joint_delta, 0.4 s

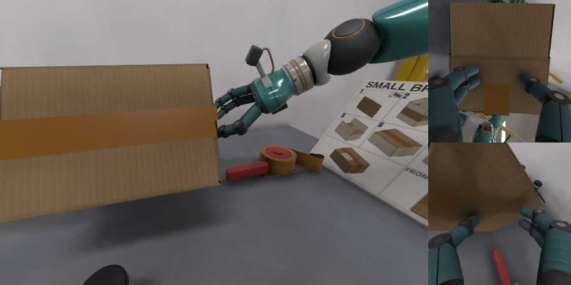R joints 84 58 -86 98 135 -23 16, 510 -10 974, 19 82 -54, 96 -3 28, 66, tips 0 -43 145, 12 41 146, -12 41 147. L joints 1 69 -5 104 -36 48 -55, 414 288 961, 44 -87 -23, 55 5 83, 66, tips 0 42 146, 12 -41 146, -12 -41 147. Torso joints 485. Base. Head 0 26. Camera 200 0 1073, 90 0 -44, 0 -100 0

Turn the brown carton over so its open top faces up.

R494489493505495526511506t500495501i500499500m500500500 L557374511392489657283499t500500501i500501500m500502501 B500500500
